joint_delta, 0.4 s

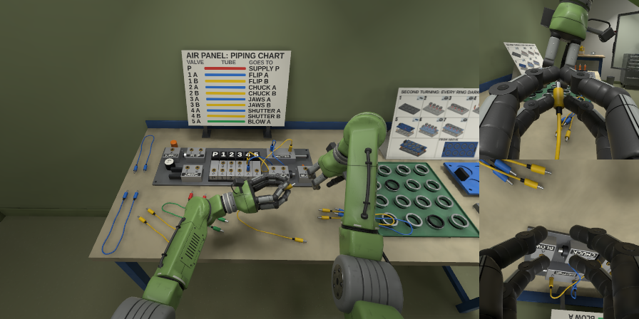R joints 10 -1 66 59 64 -144 -54, 576 -256 176, 25 7 -97, -26 97 1, 22, tips 19 -19 147, 18 19 147, -18 19 146, -18 -19 147. L joints -12 -15 62 36 128 -78 9, 532 -129 203, 23 -95 19, -97 -23 0, 0, tips 18 6 146, 18 -6 146, -18 -12 147, -18 12 147. Torso joints 775. Base. Head 0 46. Camera 115 -1 743, 70 0 -72, 0 -100 0

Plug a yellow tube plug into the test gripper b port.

R500500496502497503497500t500500500i500500500m500501500r500500500 L500530483509624481469500t500497499i500505498m500508497r500491497 T502 B500500500
